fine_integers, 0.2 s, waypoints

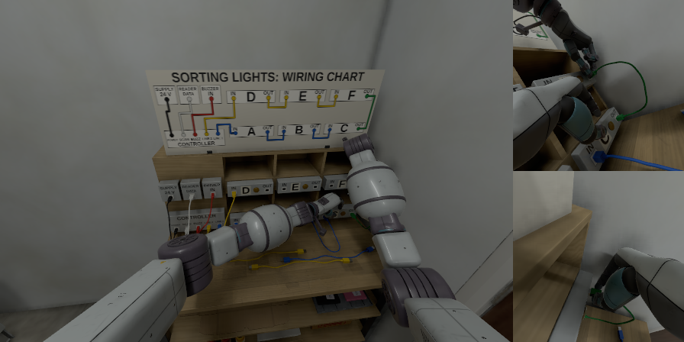R 866 -488 241, 26 -3 -97, 1 -100 3, 2, tips 20 43 154, 24 73 156, 9 56 78. L 840 -376 110, 41 -56 -73, -39 61 -69, 11, tips 22 -36 153, 24 -80 155, 9 -55 93. Base. Head 0 29. Camera 156 0 694, 88 0 -48, 0 -100 0
86555,-48777,24129,30825,220,4055,155,2018,4267,15365,2383,7288,15596,912,5636,7839,83962,-37554,11008,-7870,25936,-10201,1063,2161,-3605,15335,2351,-7960,15468,858,-5456,9271,0,0,0,-12,5007

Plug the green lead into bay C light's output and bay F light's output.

86859,-48776,24028,30823,237,4067,38,2482,5973,14862,2676,5529,15000,912,5637,7827,84028,-37543,10956,-7874,25941,-10201,1068,2164,-3564,15326,2342,-7948,15467,857,-5460,9286,1,-2,3,-12,5011
